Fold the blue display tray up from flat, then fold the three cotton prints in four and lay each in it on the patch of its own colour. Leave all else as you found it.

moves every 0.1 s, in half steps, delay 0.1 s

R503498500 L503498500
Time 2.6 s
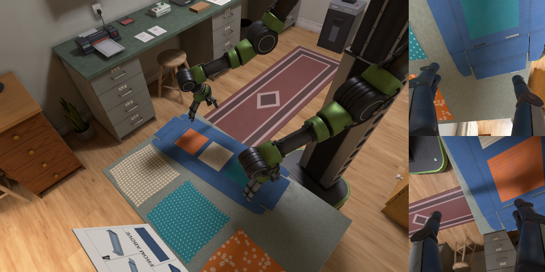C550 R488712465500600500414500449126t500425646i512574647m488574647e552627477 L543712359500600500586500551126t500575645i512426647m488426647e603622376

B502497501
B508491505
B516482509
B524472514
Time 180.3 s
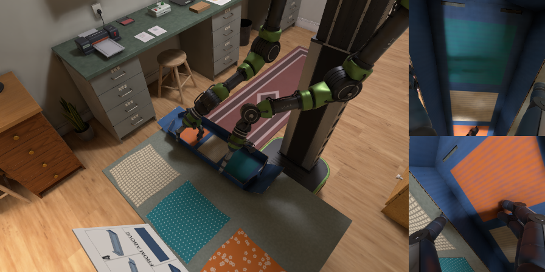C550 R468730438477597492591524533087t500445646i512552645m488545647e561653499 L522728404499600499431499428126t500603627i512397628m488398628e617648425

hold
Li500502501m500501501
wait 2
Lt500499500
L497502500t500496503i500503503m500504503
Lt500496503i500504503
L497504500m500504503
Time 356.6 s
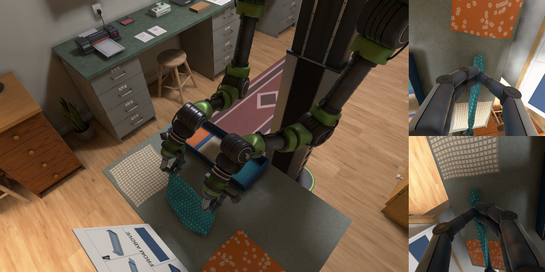C550 R460695372483598487577521561000t500492646i512505647m488504647e527671461 L496695334485598486431479431000t500508645i512496646m488496646e591670393

R532528531 L533528532
R532530531 L532530531
R533530532 L532528531
R532530531 L532530531
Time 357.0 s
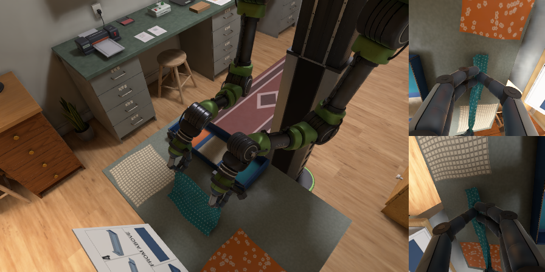C550 R465700377483598487577521561000t500492646i512505647m488504647e531673467 L501700339485598486431480431000t500508645i512496646m488496646e597672397

R533530532 L533530530
R533530530 L532530531
R532530531 L532530531
R532530531 L532530531
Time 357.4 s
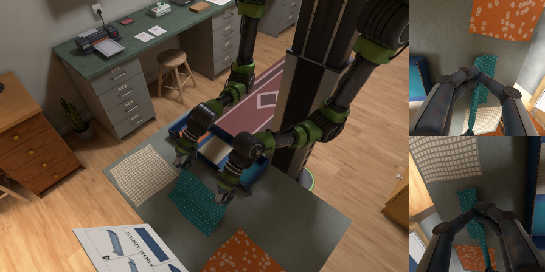C550 R470705381483598487577521561000t500492646i512505647m488504647e535674473 L506705344485598486431479431000t500508645i512496646m488496646e604674400

R532530531 L532530531
R532530531 L533532530
R532532531 L530532529
R532532528 L532532528
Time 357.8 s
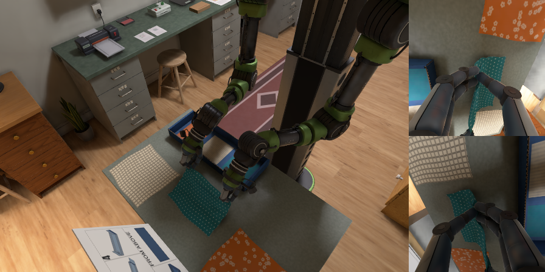C550 R475710386483598487577521561000t500492646i512505647m488504647e539675480 L511710349485598486431480431000t500508645i512496646m488496646e610675403

R530532529 L532532531
R530532529 L532530531
R529530528 L530530529
R524522522 L522520520
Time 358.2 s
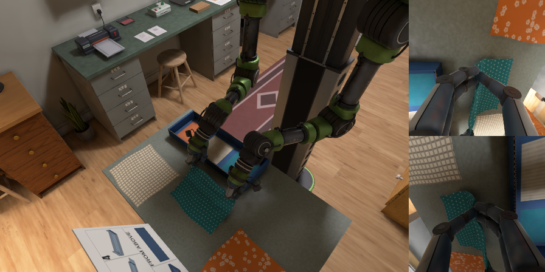C550 R480715391483598487577521561000t500492646i512505647m488504647e542675486 L516715353485598486431479431000t500508645i512496646m488496646e616675406

L513512512
hold
R501500502
hold
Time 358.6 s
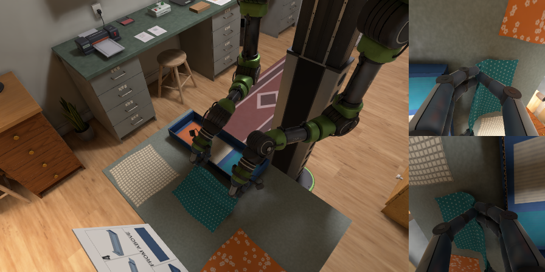C550 R482717393483598487577521561000t500492646i512505647m488504647e543675488 L518717355485598486431479431000t500508645i512496646m488496646e618675407

hold
hold
hold
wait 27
R491502492502500499500 L492502491
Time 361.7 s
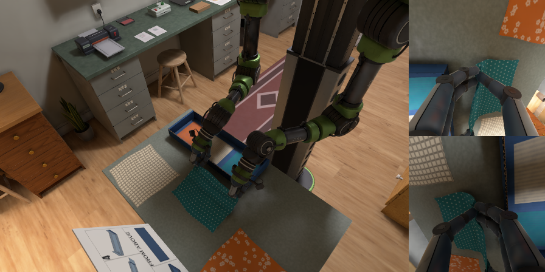C550 R482717393483598487577521561000t500492646i512505647m488504647e543675488 L518717355485598486431480431000t500508645i512496646m488496646e618675407

R483504483502500496500 L483506483500500497500
R474508475503500495500 L474508475502500496500
R472510474503500495500 L471508472503500495500
R471510472503500495500 L471510472505500496500
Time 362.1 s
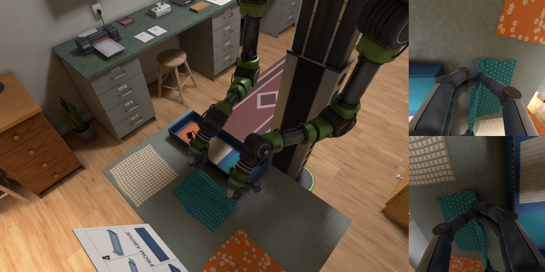C550 R479718389486598489577518561000t500492646i512505647m488504647e540675482 L514719352487598486431482430000t500508645i512496646m488496646e613675405

R470510473503500495500 L471510472505500496500
R472510474503500495500 L472510474505500496500
R472512474503500495500 L472512474505500496500
R474516475505500493500 L472514474506500495500
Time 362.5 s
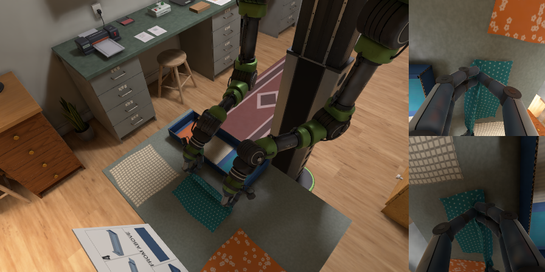C550 R474720385489599491578514561000t500492646i512505647m488504647e536675476 L510721347490599489430485430000t500508645i512496646m488496646e606674402

R472518474505500493500 L472518474506500495500
R472518474506500492500 L472518474508500494500
R474518475506500492500 L474518475508500494500
R475518477506500492500 L476520475506500492500
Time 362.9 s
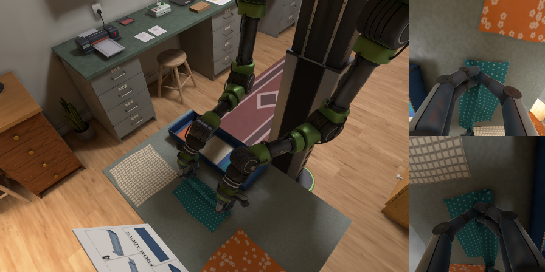C550 R469724381493600494578509562000t500492646i512505647m488504647e532673469 L505724343493600493430491429000t500508645i512496646m488496646e599673398

R475520477506500492500 L478522477505500493500
R476524478508500491500 L478524477506500495500
R478526477508500491500 L478524477506500495500
R478526477509500489500 L479526478506500495500
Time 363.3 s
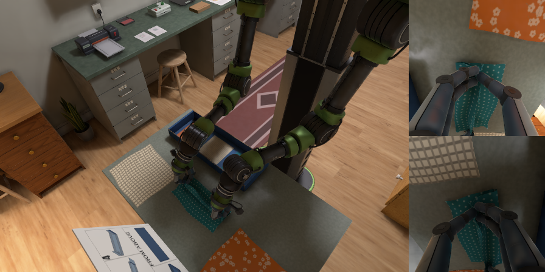C550 R465728376499600499578501562000t500492646i512505647m488504647e527671462 L501728339498600497429496429000t500508645i512496646m488496646e592670394

R478524480508500491500 L479524478506500495500
R484516487 L486518486
R492508494502500496500
hold
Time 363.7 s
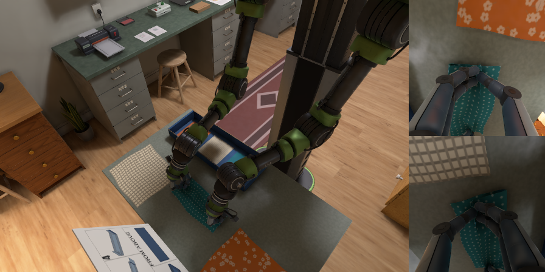C550 R462731374503600502578497562000t500492646i512505647m488504647e522668456 L498731336500600500429499429000t500508645i512496646m488496646e587668390

hold
hold
R500492500495502507500 L500492500494500505500
R499486498489502515500 L500486500489500509500
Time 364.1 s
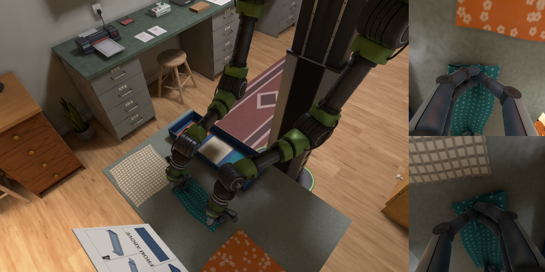C550 R462731374503600501579497562000t500492646i512505647m488504647e522668456 L498731336499600499429499429000t500508645i512496646m488496646e588668391

R499482498484500521500 L500480500483500514500
R502478499483500523500 L500476500483500517500
R499476498481500524500 L501476502483500517500
R499478498483500523500 L500478500483500517500
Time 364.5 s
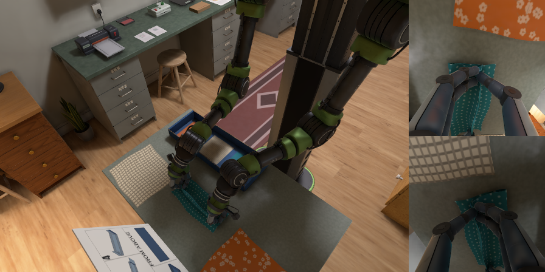C550 R462728373491599493578512561000t500492646i512505647m488504647e527671462 L498728336491599490430487430000t500508645i512496646m488496646e592671394

R499486498487500516500 L500484500
hold
R503500500 L503500503
R504506505502500499500 L505506506502500499500
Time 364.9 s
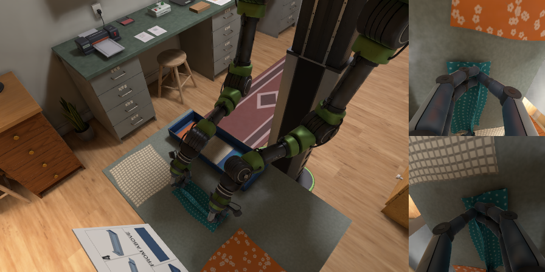C550 R461726373484598487577520560000t500492646i512505647m488504647e529672465 L498726336486598485431480431000t500508645i512496646m488496646e595671395

R505510506505500496500 L506510508
R506510508 L508510509503500497500
R505510506505500493500 L509510508505500496500
R508510506505500493500 L508510506505500496500
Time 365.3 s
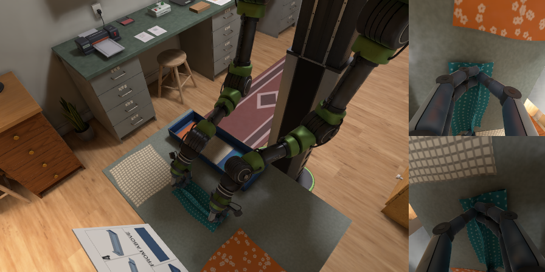C550 R462728374486598490578517561000t500492646i512505647m488504647e529672464 L499728337487598487431482430000t500508645i512496646m488496646e595672396

R507510505508500491500 L508510506508500494500
R508510506509500489500 L506510508509500492500
R506510508510500487500 L506510508509500489500
R506508508510500487500 L509510508511500488500
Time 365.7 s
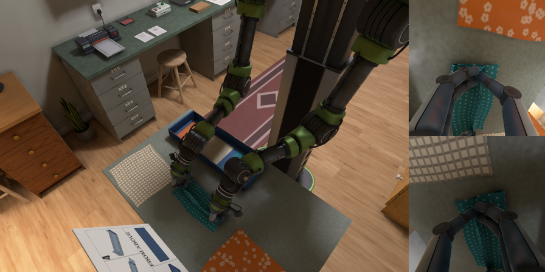C550 R463730375492599494578510561000t500492646i512505647m488504647e527671462 L500730338491599491430488430000t500508645i512496646m488496646e594671395

R506508508511500485500 L508510506511500488500
R508508506511500488500 L508508506511500491500
R507506505508500491500 L505506506508500494500
hold
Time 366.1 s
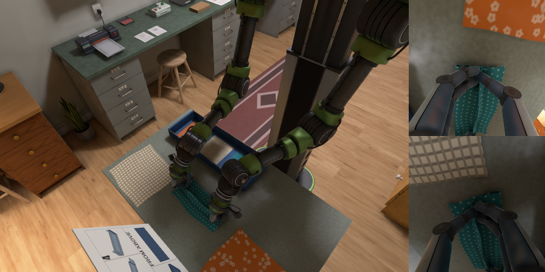C550 R464731376499600499579501562000t500492646i512505647m488504647e525670460 L501731339497600497430496429000t500508645i512496646m488496646e592670393

R501502502
hold
hold
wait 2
Rt500507496 Lt500493497i500505498
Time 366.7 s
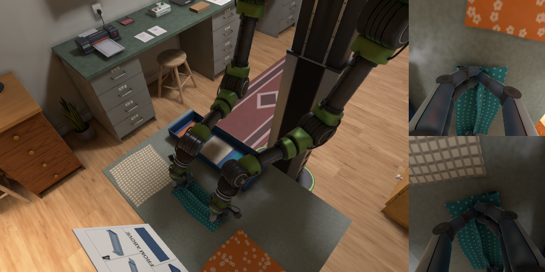C550 R464732376500600500579500562000t500492646i512505647m488504647e525670459 L501732339498600498429497429000t500508645i512496646m488496646e592670393

R498500501503500497500t500501498i500500499m500501499 L500500497503500497500t500499498i500499499m500499499
R497500500505500493500t500490500i500512500m500513500 L499500496503500495500t500510500i500487500m500487500
R496498498t500483500i500521500m500521500 L496498493t500518500i500480500m500480500
R495498497t500483501i500520501m500520501 L495498491t500518501i500481501m500481501
R495498494m500512500 L494498492t500511500
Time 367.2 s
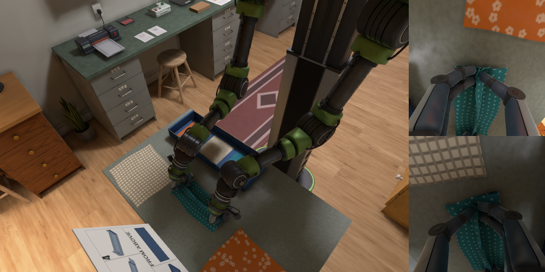C550 R463732375503600502579496562027t500477645i512521647m488521647e523669457 L500732338500600499429499429026t500523645i512480646m488480647e589669392

R496498495 L494498492t500504500
R495498494i500502500 L492498494
R495498494 L494498492
R493500495 L494500492
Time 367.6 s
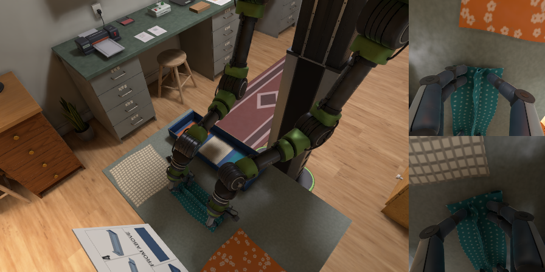C550 R463732375503600502579496561036t500473646i512526647m488526646e522668456 L499732337500600499429499429035t500527645i512475647m488475647e588668391

R493500495 L494502492
R493502495 L492502494
R496502495 L492502494
R496502495
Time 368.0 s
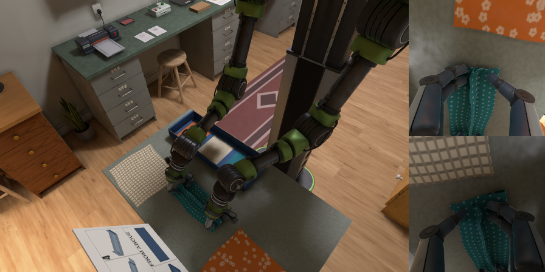C550 R461732373503600502579496562036t500473646i512526647m488526646e521667455 L498732336500600499429500429035t500527645i512474647m488474647e586668390

R496502495 L497500497
R495502494
R496502495 L500500500
R497502497
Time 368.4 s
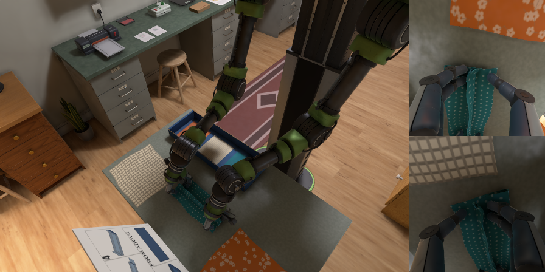C550 R460733372503600502579496561036t500473646i512526647m488526646e520667454 L497732335500600499429499429035t500527645i512474647m488474647e585667389

hold
Rt500499500
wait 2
R501494502t500504500i500494500m500492500 L501494502501500502500t500492500i500505500m500506500
R504486502m500490500 L503488503t500490500
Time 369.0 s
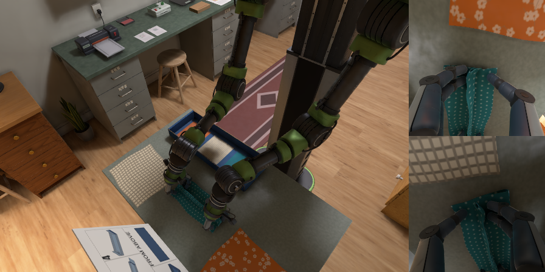C550 R460733372503600502579496561031t500476645i512524647m488522647e520666453 L497732335500600499429499429030t500523645i512476647m488477647e585667389

R507486505t500504500m500495500 L506488508t500495500i500505500m500506500
R512490508t500504500i500494500m500496500 L512490511t500496500i500505500m500506500
R516494513t500504500i500495500 L514494514i500505500
R517496514t500504500m500498500 L516496515t500496499i500503499m500503499
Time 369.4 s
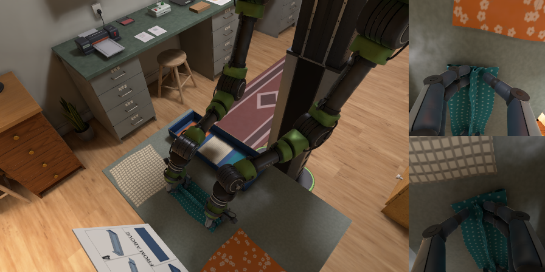C550 R461731373503600502579496562021t500480645i512518647m488517647e521667455 L498731336499600500429499429019t500518645i512481647m488483647e587668390

R517498517t500510496i500492497m500492497 L514498517502500499500t500489496i500508497m500509497
R516498515t500502500i500499500m500499500 L514500517t500500501i500501500m500501500
R516498515t500506498i500494498m500495498 L513498515t500503501i500500501
R516498515t500497502i500503501m500503501 L516498515
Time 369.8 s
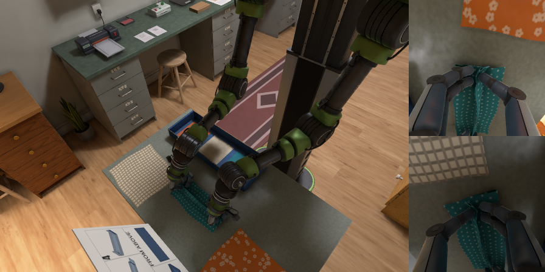C550 R464731375503600502579497562011t500486644i512514646m488513646e523669457 L500731339500600500429500429012t500515645i512485646m488486646e589669392

R517500517 L516498515
R516500515 L516500515m500499500
R512498511 L512500511
hold
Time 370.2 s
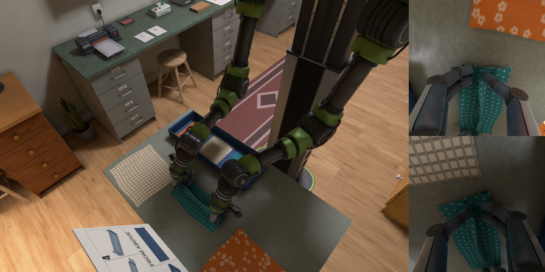C550 R466731377503600502579496561015t500483645i512516646m488516646e525670460 L503731341500600500429500429016t500517645i512484647m488484647e592670393

hold
hold
hold
L501498502
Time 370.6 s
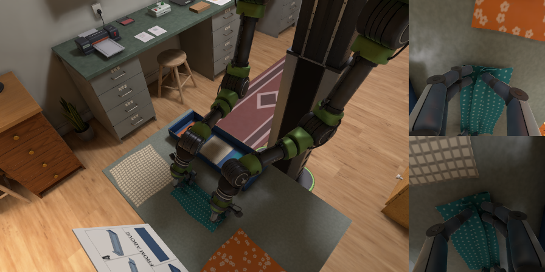C550 R466731378503600502579496561015t500483645i512516646m488516646e525670460 L503731341500600500429500429016t500517645i512484647m488484647e592670393

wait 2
L501498502498500501500
R500504500497498505500 L500502500495500504500
R500506497491498511500 L499508498491500508500
R502508499491498511500 L499510498491500508500
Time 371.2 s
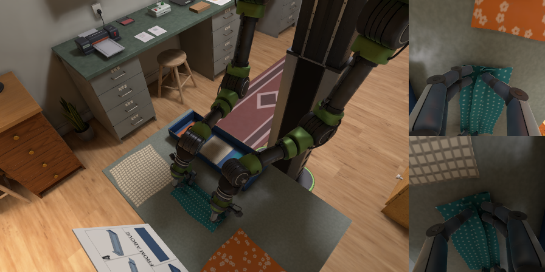C550 R466732377501600501578499562016t500483645i512516646m488516646e526670461 L503732341498600499429498429016t500517645i512484647m488484647e593671394

R502506499 L499510498
R501506502 L500508500
R501506502 L500508500
R501508502
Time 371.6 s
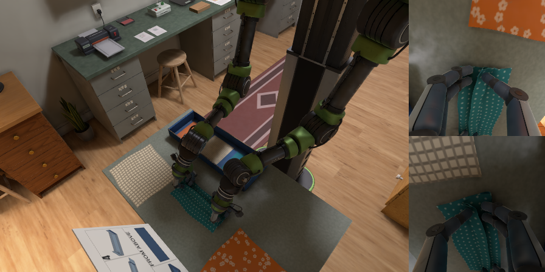C550 R466733377498600498578503562015t500483645i512516646m488516646e527671462 L502733340496600496430494429016t500517645i512485646m488484646e594671395

R500508500
R500506500 L501504502t500500501
Li500499501
Rt500499501i500500501
R501504502t500498501
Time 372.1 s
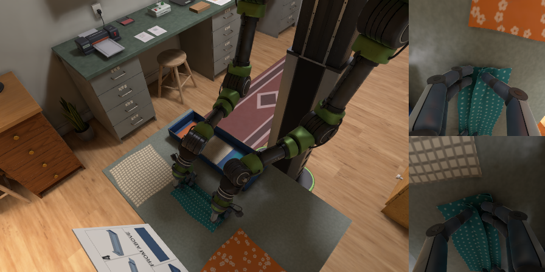C550 R466733377498600498578503562015t500484645i512516646m488516646e527671462 L502733340496600496430494429015t500517646i512485647m488484646e594671394

Li500498500
Lt500501500
hold
Li500498501m500499501
hold
R501506502505500496500t500497501
R500504500506500495500
R500504500506500495500
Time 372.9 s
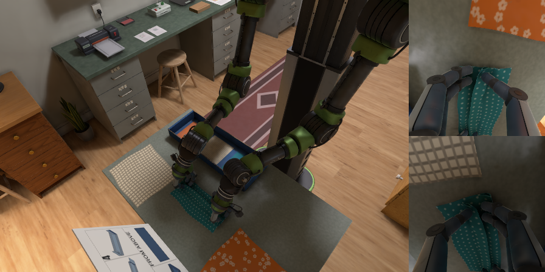C550 R466733377499600499578501562015t500484645i512516647m488516646e526670461 L502733340496600496430494429016t500517645i512484646m488484647e594671394

hold
hold
hold
Rt500494501i500503500m500503500 Lt500504500i500496501m500497500
Rt500484501i500513500m500511501 L500504500t500514500i500486501m500487500
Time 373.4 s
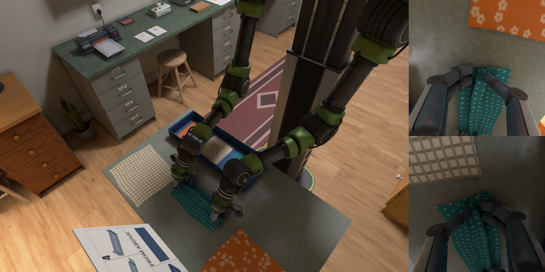C550 R466733377500600501578500562015t500484645i512516647m488516646e526670460 L502733340496600496430494429016t500517645i512484646m488484647e594671394

R499504498500500497500t500473500i500524499m500519500 L496504498502500499500t500525500i500474500m500475500
R496504498t500469499i500529499m500519500 L495504497503500497500t500527499i500470499m500472499
R495502497503500497500t500474498i500526498m500516500 L496504495505500496500t500512499i500473498m500475498
R495502497t500483498i500518498m500512500 L496506495t500501500i500482498m500482498
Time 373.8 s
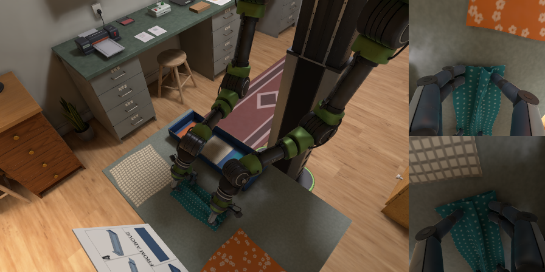C550 R465733376501600501578499562060t500458645i512538646m488532646e525670460 L501733340497600497429495429062t500542645i512462646m488463646e592670393

R495502497t500490498i500508499m500504500 L495504494503500497500t500495500
R496504498502500499500t500515500i500488501m500490499 L494502492503500497500i500496500m500495500
R496504495t500531498i500475500m500480497 L494502492503500497500t500498500i500501501m500500501
R496504495502500499500t500540494i500468497m500473494 L494502492503500497500t500493500i500506502m500505502
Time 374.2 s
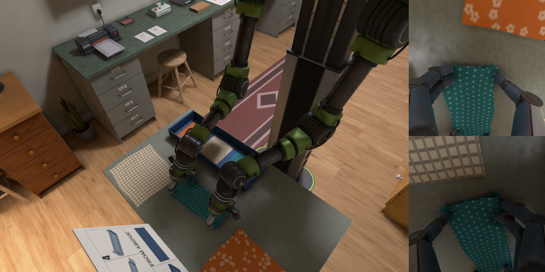C550 R464733376501600502578498562068t500454644i512544646m488533646e524669458 L500733339499600499429498429072t500539645i512449645m488450645e589669392

R496504495503500497500t500531492i500475495m500478494 L494502492t500481496i500519501m500519501
R493502495t500517496i500483497m500485497 L494504492t500470491i500529498m500529498
R493500495t500503501i500493500m500493501 L494504492t500473490i500529496m500529496
R493502495t500495505i500500502m500499503 Lt500484495i500520497m500520497
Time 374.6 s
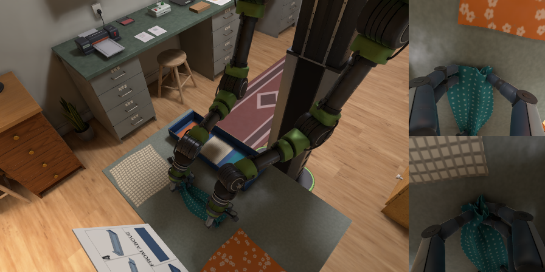C550 R463734375503600503578496562006t500489638i512515642m488508641e522668456 L499734337500600500429500429020t500512638i512474644m488474644e587668390

R496504495t500493505i500502503m500501504 Lt500496501i500509499m500510499
R496504495t500494504i500502502m500502503 L500500500t500504506i500501502m500501502
R496506495t500495503i500502502m500502502 L500502500t500506506i500498502m500498502
R495506497 L500504500i500497502m500497502
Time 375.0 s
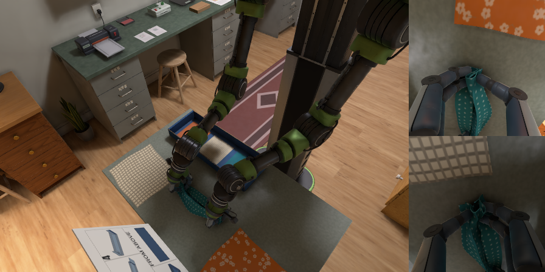C550 R462734374503600503578496562013t500484643i512517645m488510645e522667455 L498734337500600500429500429011t500511641i512482644m488482644e587668390

Rt500496502m500501501 Lt500503503m500497502
Rm500501501 Lt500502502i500497502
R500506500t500496502 L501506502m500497502
Ri500501501 Lt500501501
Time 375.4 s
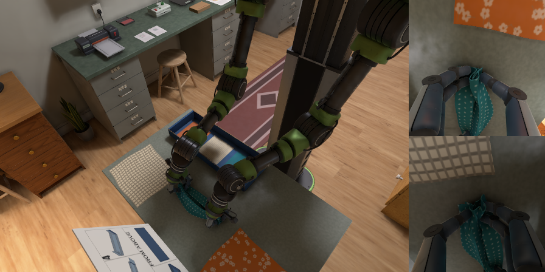C550 R462733373502600503578496562015t500483644i512518646m488511645e521667454 L498733337500600500429500429016t500514645i512481645m488481645e586668390

hold
Rm500500501
hold
R501504502m500500501 L503504503t500501500
R498498501497502500500m500503501 L503496503t500502501i500499502m500498502
R497492500494502502500t500498501m500506500 L504490505t500504501i500500502m500500502
R498490501m500507500 L504488505498500501500t500505500
R501490502495500504500m500506501 Li500501501
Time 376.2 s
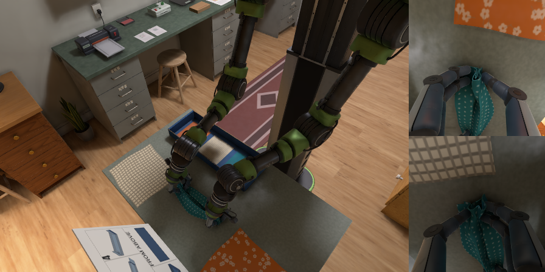C550 R461733373502600501579498562020t500480645i512519647m488515646e522668455 L498733337500600500429500429020t500518646i512481647m488481647e587668390

L503492503497500503500t500502500i500501500
hold
hold
hold
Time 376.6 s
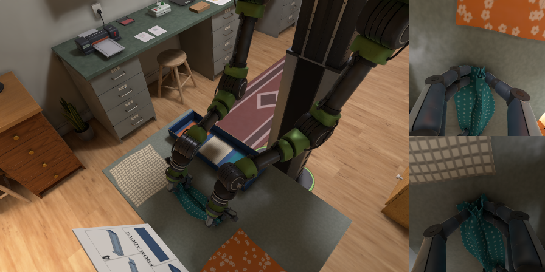C550 R461732373501600500579499562022t500480645i512519647m488519647e522668456 L499732337499600499429498429021t500520645i512481647m488481647e588669391

hold
R500494500497502505500t500497501i500503500m500503500 L500494500498500501500t500502500i500498500m500498500
R499490498494502508500t500489501i500511500m500511500 L500490497495500504500t500511500i500489500m500490500
R499490498493500511500t500481500i500519500m500519499 L499490496494500505500t500519500i500481500m500481500
